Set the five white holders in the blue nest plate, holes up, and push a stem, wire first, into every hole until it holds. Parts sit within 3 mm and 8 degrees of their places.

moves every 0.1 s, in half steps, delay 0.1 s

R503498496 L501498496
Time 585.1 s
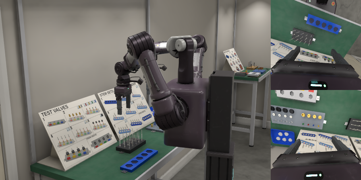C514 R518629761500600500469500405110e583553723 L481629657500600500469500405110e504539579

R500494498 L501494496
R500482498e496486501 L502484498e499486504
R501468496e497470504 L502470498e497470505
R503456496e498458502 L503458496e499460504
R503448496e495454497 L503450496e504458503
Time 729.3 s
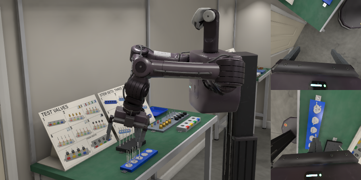C514 R498663641500600501404500527001e501564707 L486625542476596512597525499110e577557523

R500514500
R502506502
hold
hold
hold
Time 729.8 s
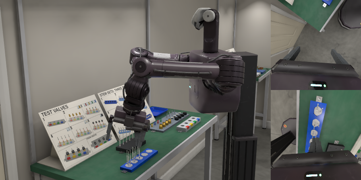C514 R498668639500600500404500528001e501567705 L486625542476596512597525499110e577557523

hold
hold
R502502502
R502504502
R502504502
R502504502
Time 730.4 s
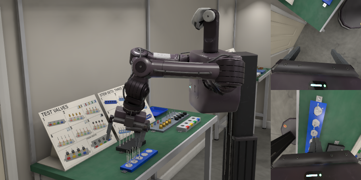C514 R498669639500600500404500528001e501567705 L486625542476596512597525499110e577557523

R502504502
R502504502
hold
hold
hold
R502506502
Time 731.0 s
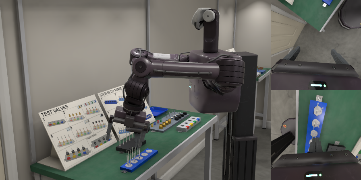C514 R498670639500600500404500528001e501568705 L486625542476596512597524499110e577557523

R502512502
R502512502
R502514502
R502514502
hold
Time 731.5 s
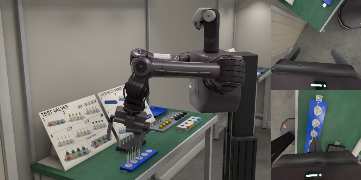C514 R498671639499600500404499528001e501568705 L486625542476596512597525499110e577556523

hold
R502506502500500500510
R502500502500500500511
hold
R504500503
hold
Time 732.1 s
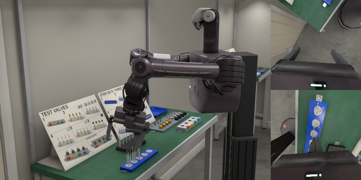C514 R498671639500600500404500528001e501568705 L486626542476596512597524499110e576557523

hold
R502500502
hold
hold
R502494502
